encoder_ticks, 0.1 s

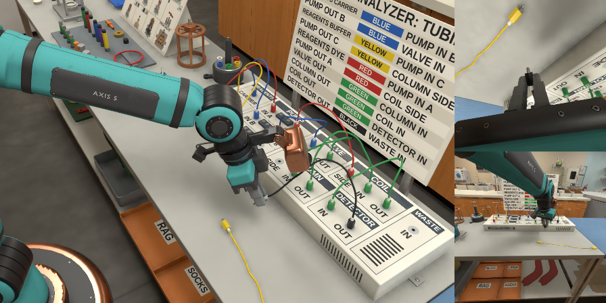R joints 38 -3 111 -3 50 7, 557 -400 103, 27 -26 -93, 69 72 0, 12. Camera 105 -848 769, 48 59 -65, 78 -63 0
2481,2016,3306,2015,2619,2130,12

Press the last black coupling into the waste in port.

2487,2015,3307,2023,2611,2110,0
